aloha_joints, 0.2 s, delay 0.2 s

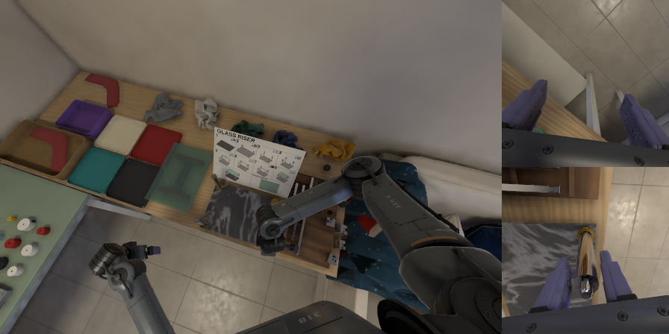R joints 51 24 -108 110 -69 -46 105, 207 -82 151, 0 0 -100, -93 37 0, 38. L joints -14 -5 23 108 18 -93 -42, 304 395 162, 0 0 -100, 0 100 0, 94. Torso joints 638. Base. Head -17 68. Camera 215 -17 986, 36 -11 -92, -30 -96 0
[-0.243, -0.089, 0.406, 1.877, 0.316, -1.621, -0.730, 1.00, 0.886, 0.416, -1.890, 1.924, -1.197, -0.794, 1.836, 0.41, 0.638, 0.000, 0.000, 0.000, -0.301, 1.179]

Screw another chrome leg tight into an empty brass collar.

[-0.243, -0.089, 0.407, 1.877, 0.315, -1.621, -0.731, 1.00, 1.003, 0.363, -2.033, 1.939, -1.115, -0.731, 0.998, 0.41, 0.638, 0.000, 0.000, 0.000, -0.300, 1.179]
